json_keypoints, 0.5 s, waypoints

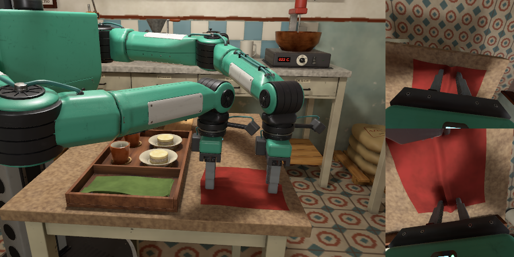R 604 11 13, 0 0 -100, 35 -94 0, 32. L 740 63 13, 0 0 -100, 35 -94 0, 32. Base. Camera 855 -581 373, -43 84 -34, 89 46 1
{"right": {"points": [604.2, 11.6, 133.1, 595.0, 36.0, 13.1, 613.2, -13.1, 13.1]}, "left": {"points": [739.8, 63.3, 133.1, 749.0, 38.8, 13.1, 730.8, 87.7, 13.1]}, "base": [0.0, 0.0, 0.000]}

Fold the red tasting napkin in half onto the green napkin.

{"right": {"points": [604.4, 11.3, 131.2, 595.7, 33.8, 11.2, 612.5, -11.6, 11.2]}, "left": {"points": [740.0, 63.5, 131.1, 748.2, 40.8, 11.1, 731.4, 85.9, 11.1]}}
